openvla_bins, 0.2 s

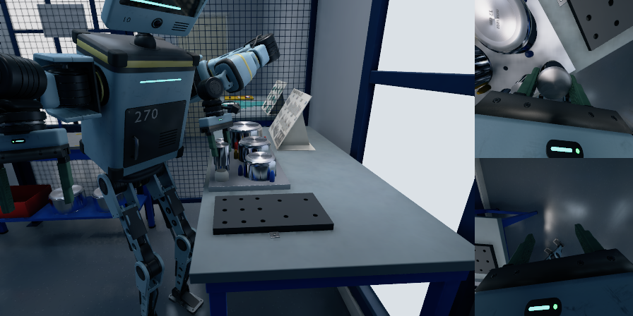R -347 74 447, 8 98 18, -95 13 -30, 80. L -54 -25 881, 17 96 21, -67 27 -69, 55. Base. Camera 406, -1 -94 -34

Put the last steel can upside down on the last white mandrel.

128 128 128 128 128 128 185 128 135 130 128 128 128 109 128 128 128
